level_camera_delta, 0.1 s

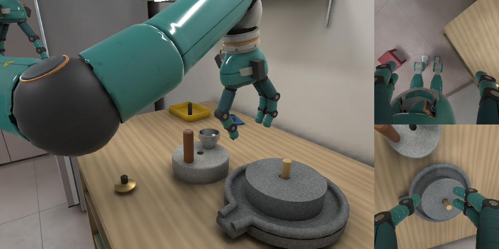R 115 191 463, 17 98 10, 87 -20 45, 54, tips 0 -36 145, 12 35 147, -12 35 147. L -483 86 766, 0 100 0, 99 0 -16, 126, tips 0 75 145, 12 -74 147, -12 -74 147. Base. Camera 357, -1 38 93, 100 2 0

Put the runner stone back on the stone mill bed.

R452494528505478495501t500500500i500501500m500500500 L500500500 B500500500
